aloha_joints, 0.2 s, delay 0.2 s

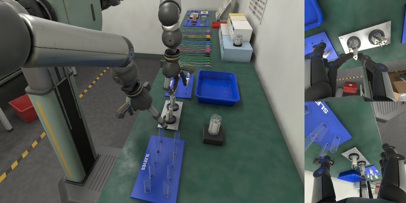R joints 108 52 -125 137 -46 -13 15, 398 -133 104, 17 33 -93, -89 46 0, 126, tips 0 -75 145, 23 74 147, 0 74 147, -23 74 147. L joints 107 14 -115 109 -68 8 -107, 459 46 114, 2 5 -100, -35 -93 -5, 7, tips 0 14 144, 23 -78 145, 0 -11 146, -23 -82 144. Torso joints 732. Base. Camera 560 -671 568, -21 79 -58, 97 24 -3
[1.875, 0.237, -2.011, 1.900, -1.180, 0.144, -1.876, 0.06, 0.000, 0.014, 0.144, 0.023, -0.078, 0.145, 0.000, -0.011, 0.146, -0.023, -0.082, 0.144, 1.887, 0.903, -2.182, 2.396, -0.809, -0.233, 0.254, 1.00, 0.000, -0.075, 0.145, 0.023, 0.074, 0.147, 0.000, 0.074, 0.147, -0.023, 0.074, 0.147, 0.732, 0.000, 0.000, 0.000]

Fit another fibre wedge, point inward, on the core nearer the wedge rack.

[1.860, 0.232, -2.020, 1.894, -1.173, 0.129, -1.878, 0.00, 0.000, 0.009, 0.142, 0.023, -0.078, 0.145, 0.000, -0.004, 0.143, -0.023, -0.082, 0.143, 1.887, 0.903, -2.182, 2.396, -0.809, -0.233, 0.254, 1.00, 0.000, -0.075, 0.145, 0.023, 0.074, 0.147, 0.000, 0.074, 0.147, -0.023, 0.074, 0.147, 0.732, 0.000, 0.000, -0.001]
